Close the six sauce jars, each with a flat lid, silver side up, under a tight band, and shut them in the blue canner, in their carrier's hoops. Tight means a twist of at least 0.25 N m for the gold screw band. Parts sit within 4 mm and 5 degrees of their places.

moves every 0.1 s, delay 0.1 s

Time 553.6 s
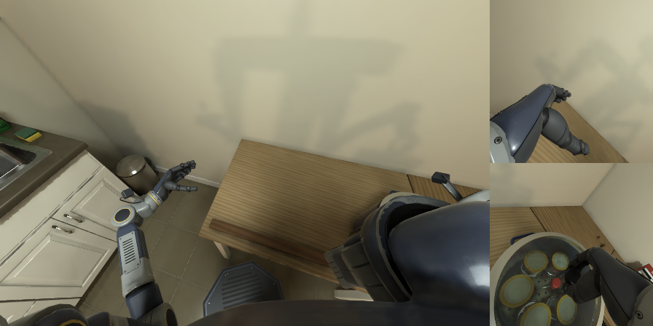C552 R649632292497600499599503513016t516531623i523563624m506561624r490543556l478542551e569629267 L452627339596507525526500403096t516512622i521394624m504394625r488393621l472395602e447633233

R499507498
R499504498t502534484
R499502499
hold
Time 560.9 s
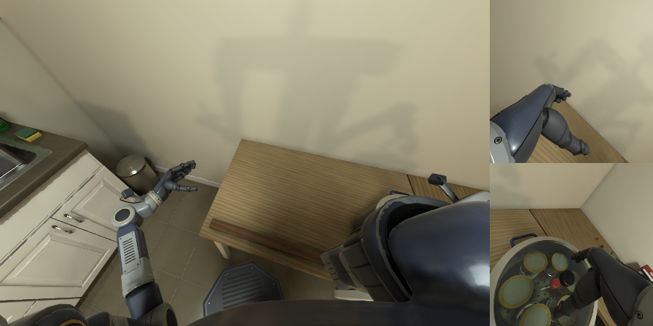C552 R648630292500600500599500513096t515488623i523605625m506607626r490540566l479540559e568630267 L452627339596507525526500403096t516512622i521394624m504394625r488393621l472395602e448633233

R482464493
R478470491
R478478491
R481484492
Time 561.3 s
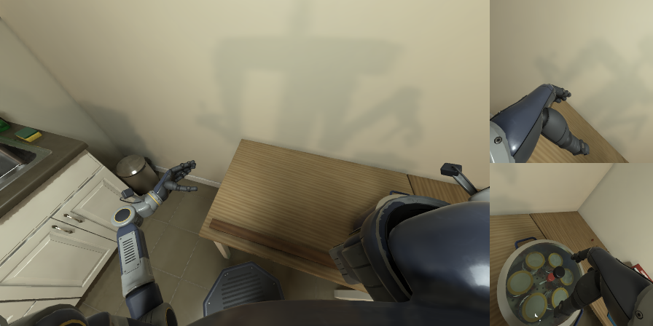C552 R640616289501600500599499513096t515488623i523605625m506607626r490540566l479540559e574628269 L452627339596507525526500403096t516512622i521394624m504394625r488393621l472395602e448633233

R487488494e507498499
R492492497
R496496498
R497498498
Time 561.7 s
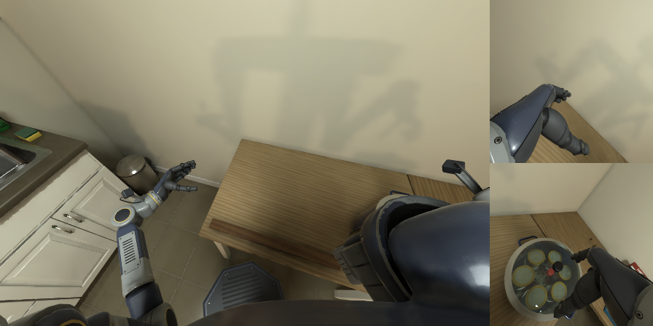C552 R635611287501600500599499513096t515488623i523605625m506607626r490540566l479540559e576627269 L452626339596507525526500403096t516512622i521394624m504394625r488393621l472395602e448633233

hold
hold
hold
hold
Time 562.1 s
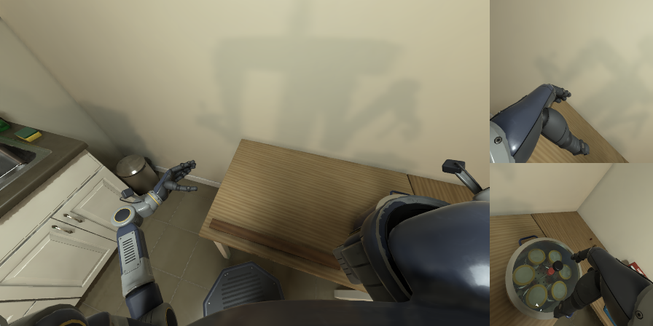C552 R635611287500600500599500513096t515488623i523605625m506607626r490540566l479540559e576627269 L452626339596507525526500403096t516512622i521394624m504394625r488393621l472395602e448633233

hold
hold
R500500499
hold
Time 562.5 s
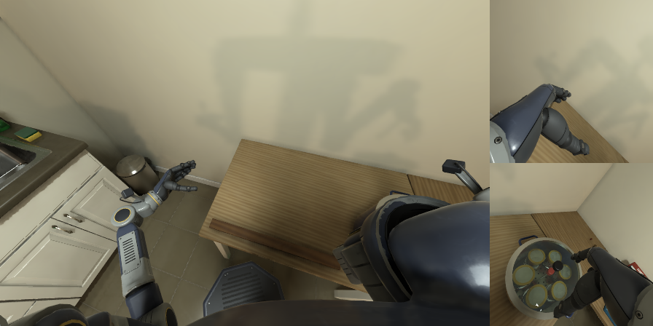C552 R635611287500600500599500513096t515488623i523605625m506607626r490540566l479540559e576627269 L452626339596507525526500403096t516512622i521394624m504394625r488393621l472395602e448633233

hold
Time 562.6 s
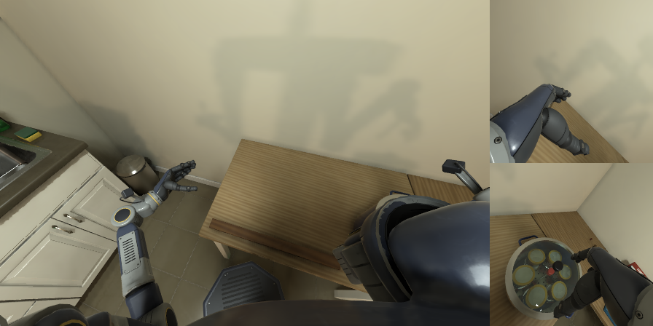C552 R635611287500600500599500513096t515488623i523605625m506607626r490540566l479540559e576627269 L452626339596507525526500403096t516512622i521394624m504394625r488393621l472395602e448633233

hold
hold
hold
hold
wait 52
done
